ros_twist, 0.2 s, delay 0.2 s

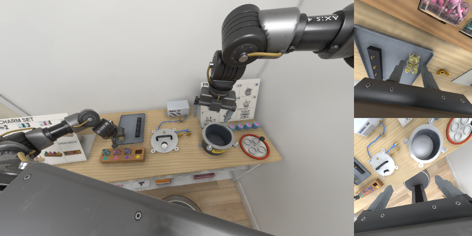R 456 -34 1134, 0 0 -100, 0 -100 0, 110. L 425 483 823, 31 16 -94, -45 89 0, 44. Base. Camera 125 19 1493, 62 16 -77, 25 -97 0

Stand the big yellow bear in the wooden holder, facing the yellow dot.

right_twist: {linear: {x: 0.000, y: 0.000, z: 0.000}, angular: {x: 0.00, y: 0.00, z: 0.00}}
right_gripper: {position: 0.110}
left_twist: {linear: {x: 0.002, y: 0.000, z: -0.023}, angular: {x: 0.00, y: 0.00, z: 0.00}}
left_gripper: {position: 0.044}
cmd_vel: {linear: {x: 0.000, y: 0.000}, angular: {z: 0.00}}
